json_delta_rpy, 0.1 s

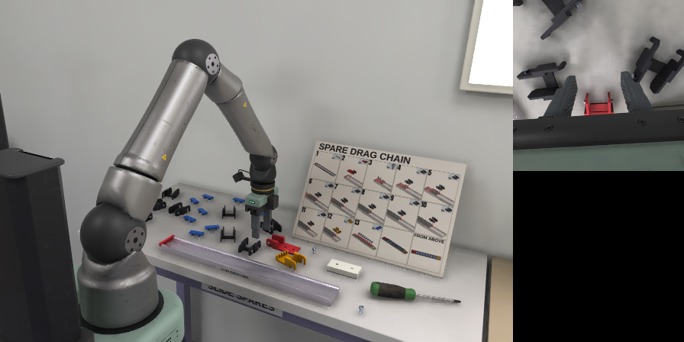R 538 -49 34, 0 0 -100, 100 -4 0, 54. Base. Camera -469 -567 603, 83 45 -32, 48 -88 2

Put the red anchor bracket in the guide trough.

{"arm": {"position": {"x": -0.8, "y": -6.5, "z": 4.5}}}
